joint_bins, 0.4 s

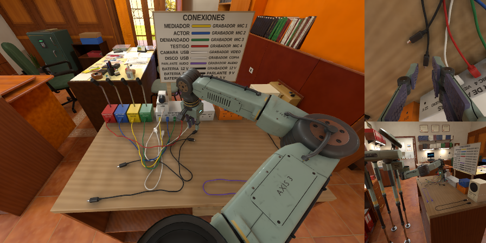R joints 61 105 -82 111 95 -93 93, 712 -58 67, 15 -14 -98, 67 74 0, 25. Torso joints 616. Base. Head 0 41. Camera 240 0 503, 75 0 -66, 0 -100 0

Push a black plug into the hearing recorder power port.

127 128 125 128 126 130 135 52 128 128 128 128 128 128
